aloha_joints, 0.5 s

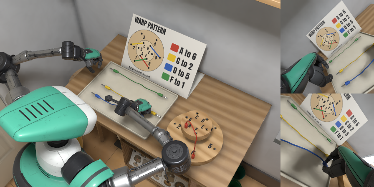R joints 115 30 -101 120 -122 80 -97, 478 -4 65, 2 -11 -99, 98 19 0, 2, tips 15 34 125, 16 59 126, 7 44 63, -10 42 56, -22 41 51. L joints 126 82 -85 133 80 -87 56, 450 264 211, 0 0 -100, -100 -9 0, 12, tips 15 -28 124, 15 -65 126, 6 -44 74, -10 -40 66, -21 -39 60. Torso joints 160. Base. Camera -52 -639 1356, 38 45 -80, 72 -69 -5
[2.199, 1.423, -1.481, 2.314, 1.401, -1.520, 0.971, 0.12, 0.015, -0.028, 0.124, 0.015, -0.065, 0.126, 0.006, -0.044, 0.074, -0.010, -0.040, 0.066, -0.021, -0.039, 0.060, 2.004, 0.517, -1.770, 2.102, -2.135, 1.401, -1.698, 0.02, 0.015, 0.034, 0.125, 0.016, 0.059, 0.126, 0.007, 0.044, 0.063, -0.010, 0.042, 0.056, -0.022, 0.041, 0.051, 0.160, 0.000, 0.000, 0.000]

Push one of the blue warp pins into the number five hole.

[2.199, 1.423, -1.481, 2.314, 1.401, -1.521, 0.972, 0.12, 0.015, -0.028, 0.124, 0.015, -0.066, 0.125, 0.006, -0.043, 0.074, -0.010, -0.040, 0.066, -0.021, -0.039, 0.060, 1.901, 0.738, -1.696, 2.175, -2.145, 1.119, -1.669, 0.00, 0.017, 0.048, 0.120, 0.018, 0.045, 0.121, 0.007, 0.045, 0.062, -0.010, 0.043, 0.056, -0.021, 0.041, 0.051, 0.160, 0.000, 0.000, 0.000]
